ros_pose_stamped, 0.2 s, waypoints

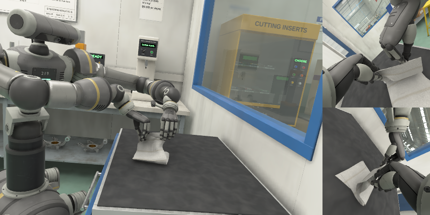R 551 232 84, 21 -3 -98, 73 67 13, 0, tips 16 41 104, 25 49 107, 4 37 104, -11 38 102, -23 40 92. L 614 286 100, 15 -22 -96, -60 76 -26, 0, tips 14 -36 105, 20 -47 107, 5 -46 108, -11 -39 103, -23 -40 92. Camera 1139 -380 383, -63 75 -20, 75 65 12
right_pose: {position: {x: 0.5514, y: 0.2321, z: 0.0841}, orientation: {x: 0.403, y: 0.909, z: 0.028, w: 0.104}}
right_gripper: {position: 0.0000}
right_thumb: {thumb_x: 0.0155, thumb_y: 0.0408, thumb_z: 0.1036}
right_index: {index_x: 0.0250, index_y: 0.0493, index_z: 0.1073}
right_middle: {middle_x: 0.0040, middle_y: 0.0373, middle_z: 0.1036}
right_ring: {ring_x: -0.0107, ring_y: 0.0383, ring_z: 0.1023}
right_little: {little_x: -0.0227, little_y: 0.0402, little_z: 0.0920}
left_pose: {position: {x: 0.6136, y: 0.2856, z: 0.0996}, orientation: {x: -0.323, y: 0.937, z: -0.129, w: 0.035}}
left_gripper: {position: 0.0000}
left_thumb: {thumb_x: 0.0139, thumb_y: -0.0360, thumb_z: 0.1055}
left_index: {index_x: 0.0195, index_y: -0.0468, index_z: 0.1068}
left_middle: {middle_x: 0.0048, middle_y: -0.0465, middle_z: 0.1078}
left_ring: {ring_x: -0.0112, ring_y: -0.0392, ring_z: 0.1026}
left_little: {little_x: -0.0232, little_y: -0.0399, little_z: 0.0920}

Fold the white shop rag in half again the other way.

right_pose: {position: {x: 0.5468, y: 0.2436, z: 0.0815}, orientation: {x: 0.394, y: 0.913, z: 0.033, w: 0.101}}
right_thumb: {thumb_x: 0.0145, thumb_y: 0.0561, thumb_z: 0.0959}
right_index: {index_x: 0.0161, index_y: 0.0303, index_z: 0.1000}
right_middle: {middle_x: 0.0040, middle_y: 0.0360, middle_z: 0.1019}
right_little: {little_x: -0.0226, little_y: 0.0402, little_z: 0.0920}
left_pose: {position: {x: 0.6180, y: 0.2878, z: 0.0999}, orientation: {x: -0.325, y: 0.936, z: -0.128, w: 0.043}}
left_gripper: {position: 0.0002}
left_thumb: {thumb_x: 0.0185, thumb_y: -0.0752, thumb_z: 0.0822}
left_index: {index_x: 0.0153, index_y: -0.0212, index_z: 0.0942}
left_middle: {middle_x: 0.0041, middle_y: -0.0308, middle_z: 0.0991}
left_ring: {ring_x: -0.0109, ring_y: -0.0381, ring_z: 0.1021}
left_little: {little_x: -0.0233, little_y: -0.0398, little_z: 0.0919}
